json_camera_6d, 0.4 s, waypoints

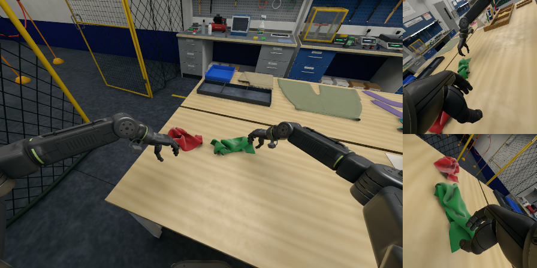R 266 53 749, -4 67 74, -62 -59 51, 27, tips 13 20 104, 18 59 105, 3 60 105, -11 60 102, -23 62 92. L -127 87 574, 9 80 59, -87 35 -34, 44, tips 12 -11 104, 17 -68 105, 4 -67 105, -11 -68 102, -23 -69 92. Base. Head 0 45. Camera 635, 0 -70 -71
{"right": {"position": [0.266, 0.053, 0.749], "rotation": [-0.783, 0.439, -0.441, -0.621, -0.593, 0.512], "gripper": 0.027, "thumb": [0.013, 0.020, 0.104], "index": [0.018, 0.059, 0.105], "middle": [0.003, 0.060, 0.105], "ring": [-0.011, 0.060, 0.102], "little": [-0.023, 0.062, 0.092]}, "left": {"position": [-0.127, 0.087, 0.574], "rotation": [0.481, 0.488, -0.728, -0.873, 0.348, -0.342], "gripper": 0.044, "thumb": [0.012, -0.011, 0.104], "index": [0.017, -0.068, 0.105], "middle": [0.004, -0.067, 0.105], "ring": [-0.011, -0.068, 0.102], "little": [-0.023, -0.069, 0.092]}, "base": [0.000, 0.000, 0.000], "head": [-0.001, 0.786]}

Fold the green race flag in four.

{"right": {"position": [0.267, 0.063, 0.771], "rotation": [-0.783, 0.444, -0.437, -0.622, -0.589, 0.517], "gripper": 0.027, "thumb": [0.013, 0.019, 0.104], "index": [0.018, 0.058, 0.105], "middle": [0.003, 0.060, 0.105], "ring": [-0.011, 0.061, 0.102], "little": [-0.023, 0.062, 0.092]}, "left": {"position": [-0.127, 0.087, 0.573], "rotation": [0.480, 0.489, -0.728, -0.873, 0.349, -0.342], "gripper": 0.044, "thumb": [0.013, -0.011, 0.104], "index": [0.017, -0.068, 0.105], "middle": [0.004, -0.067, 0.105], "ring": [-0.011, -0.068, 0.102], "little": [-0.023, -0.069, 0.092]}, "base": [0.000, 0.000, 0.000], "head": [0.000, 0.785]}
